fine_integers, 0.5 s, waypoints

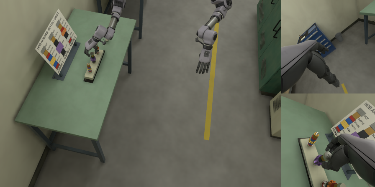R 399 -393 160, -1 0 -100, 64 -76 -1, 38, tips 15 20 124, 23 73 125, 5 73 125, -11 40 66, -27 37 59. L 408 433 305, 0 0 -100, -100 0 0, 96, tips 15 12 123, 26 -105 124, 5 -106 125, -16 -106 122, -40 -102 103. Base. Camera 1511 223 1677, -49 -9 -87, -23 97 3
39854,-39322,16037,-29489,-10764,234,3764,1486,2039,12449,2286,7333,12503,500,7273,12534,-1130,3988,6552,-2698,3728,5935,40793,43258,30522,22215,-22212,1,9600,1504,1199,12309,2592,-10544,12443,500,-10620,12530,-1612,-10633,12168,-3973,-10203,10318,0,0,0

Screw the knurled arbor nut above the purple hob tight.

39748,-39299,16098,-18462,-25412,89,3802,1477,1997,12463,2325,7416,12519,500,7221,12529,-1149,3982,6531,-2740,3788,5881,40790,43199,30499,22225,-22214,6,9600,1501,1195,12310,2592,-10540,12445,500,-10616,12531,-1611,-10632,12169,-3972,-10201,10319,-13,6,-2
